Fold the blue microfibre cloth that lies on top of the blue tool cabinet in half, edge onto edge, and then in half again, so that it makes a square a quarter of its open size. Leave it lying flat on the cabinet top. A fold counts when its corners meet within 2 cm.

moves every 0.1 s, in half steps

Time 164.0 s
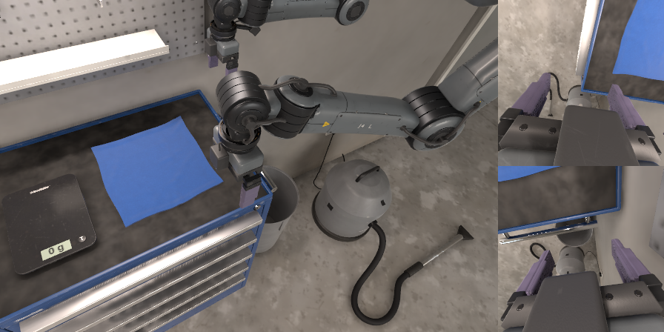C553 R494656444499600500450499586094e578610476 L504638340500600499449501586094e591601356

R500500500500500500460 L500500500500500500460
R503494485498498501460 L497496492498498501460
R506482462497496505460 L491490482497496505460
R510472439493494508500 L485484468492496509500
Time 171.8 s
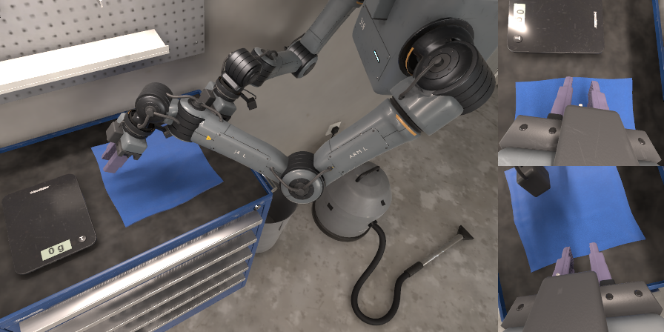C553 R479670401448583477459499591028e556661480 L428670369442578478465500594028e543649354

R500526500e498536497 L500526500e497536500
R500518500e498524497 L500516500e497524500
Re499510498 L498508501
hold
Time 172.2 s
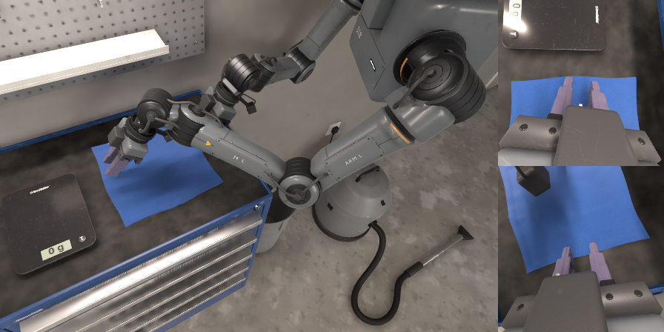C553 R480673401449583477459499591028e556667479 L428673369442578478465500594028e543655353

L500502500
hold
hold
R480520523 L481520525
R460536549 L464536551
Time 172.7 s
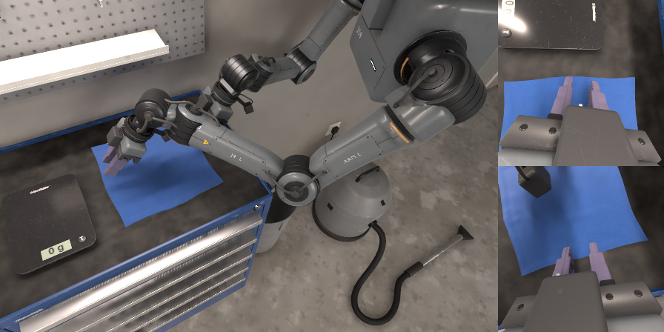C553 R477676405449583477459500591028e557667480 L425676373442578478465500594028e541654355

R451538567 L455536569
R448532566 L452530571
R450522560 L452522566
R456514555 L457514559
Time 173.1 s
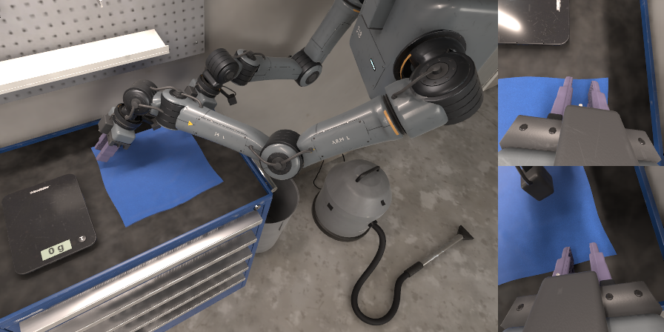C553 R465682419449583477459500591028e562670479 L415682388442578478464500593028e533646367

R466512544 L467510546
R476508531 L479508532
R488504517 L491506515
L498502504
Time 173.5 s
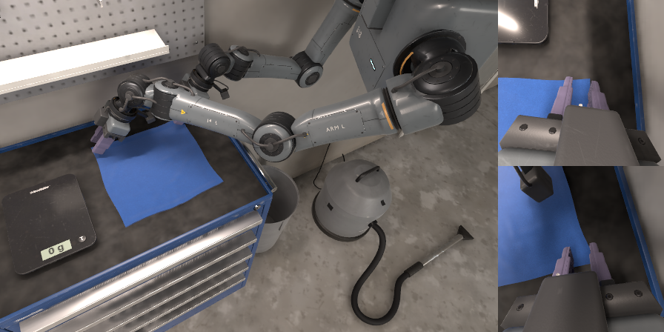C553 R461683425449583477459500591028e563670478 L411684394442578478464500593028e528639374

L500500500
hold
R499500498
R498506497500502500500 L500506500
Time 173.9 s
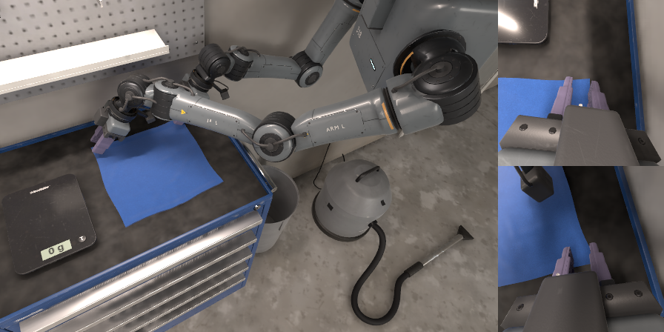C553 R461683425448583477459500591028e563670478 L411684394442578478465500594028e528639374

R499512496 L503512500
R500512497 L503514500
R500514500 L500514500
R500512500500500500497 L500510500
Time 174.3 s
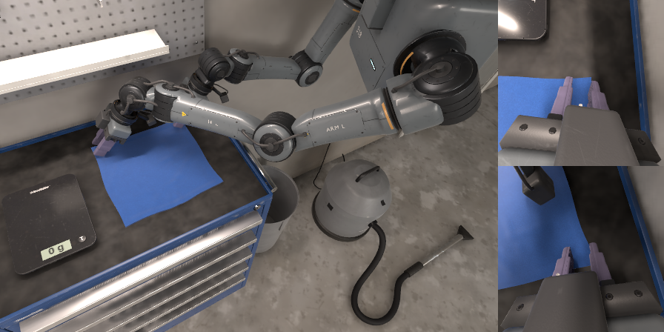C553 R461686424448582478460500592028e563670479 L411686394442578478465500594028e528640375

R500510500500500500490 L500508500
R503510500502500499490 L502510499
R503508500502500499493 L503508498502500499494
R503508500
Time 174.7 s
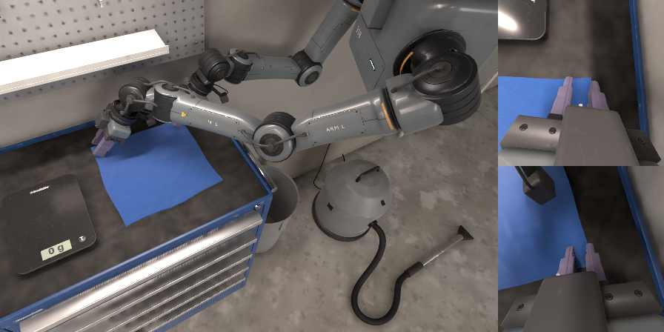C553 R461686424448582478460499592019e563670480 L411686394442578478465499594028e528640375

R503508498500500500497 L503508495499498498490
R505508496 L505508493
R506508495502500499490 L507510492502500499491
R507508492502500499490 L507508489
